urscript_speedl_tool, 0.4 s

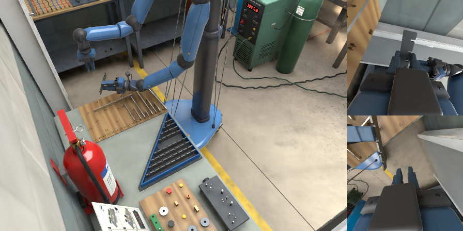R -510 979 1219, 0 100 1, -99 0 -16, 18. L -429 1039 1133, -100 0 2, 0 -100 -1, 29. Base. Camera 1154, -1 76 65, 100 2 0

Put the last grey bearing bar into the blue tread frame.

speedl(in_tool([0.119, -0.116, 0.005, 0.01, 0.01, 0.37]), a=5) # right
rq_move(207) # right
speedl(in_tool([0.000, 0.000, 0.000, 0.00, 0.00, 0.00]), a=5) # left
rq_move(252) # left
set_base([0.000, 0.000, 0.000])
